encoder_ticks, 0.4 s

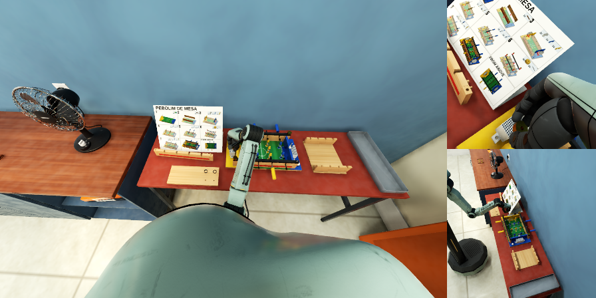R joints 40 19 107 22 -96 -31, 558 -284 143, 0 -1 -100, 100 -1 0, 16, tips 20 39 148, 31 72 149, 8 76 150, -14 52 67. Torso joints 680. Base. Head -23 54. Camera 98 -28 831, 55 -23 -80, -38 -92 0
2505,2262,3270,2302,960,1692,16,20,39,148,31,72,149,8,76,150,-14,52,67,680,0,0,2048,1791,2657

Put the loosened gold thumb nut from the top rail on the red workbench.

2396,2179,3260,2206,1100,1813,1,20,52,144,30,69,148,8,67,146,-14,52,67,680,0,0,2048,1791,2657
